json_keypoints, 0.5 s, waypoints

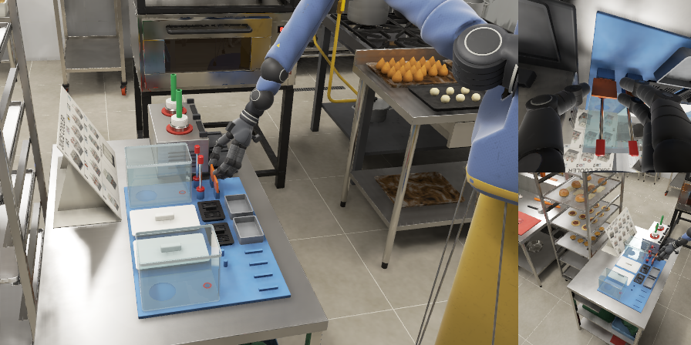R 225 -923 75, 45 -30 -84, 57 82 1, 49, tips 0 -37 177, 15 35 178, -15 35 179. Base. Camera 1535 -42 1000, -75 -42 -51, -51 86 6
{"arm": {"points": [171.2, -886.1, 175.3, 205.8, -951.1, 74.4, 245.1, -894.1, 74.9], "thumb": [0.0, -36.7, 176.9], "index": [15.2, 34.8, 178.1], "middle": [-15.2, 35.2, 178.7]}, "base": [0.0, 0.0, 0.000]}

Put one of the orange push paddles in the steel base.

{"arm": {"points": [171.3, -885.4, 175.7, 212.3, -941.2, 75.0, 238.7, -902.8, 75.2], "thumb": [0.0, -31.6, 176.5], "index": [15.2, 27.9, 178.1], "middle": [-15.2, 29.2, 178.7]}}
